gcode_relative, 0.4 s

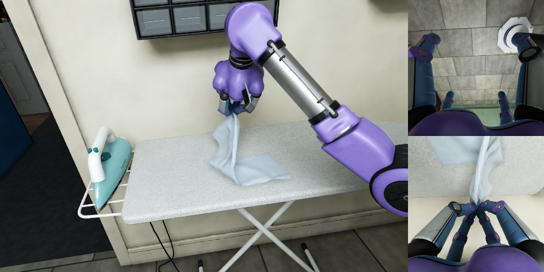R 726 -324 1053, 35 -32 -88, 93 7 35, 0, tips 0 -10 178, 14 4 178, 1 10 180, -9 1 180. L 444 406 1080, 0 0 -100, 0 -100 0, 195, tips 0 110 179, 110 0 179, 0 -110 179, -110 0 179. Camera 360 209 1357, 58 -63 -52, -76 -65 -7

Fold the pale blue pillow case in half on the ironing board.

T1 G91 G1 X-13.8 Y-21.4 Z-1.8 A1.5 B-1.4 C-3.3 S0.0
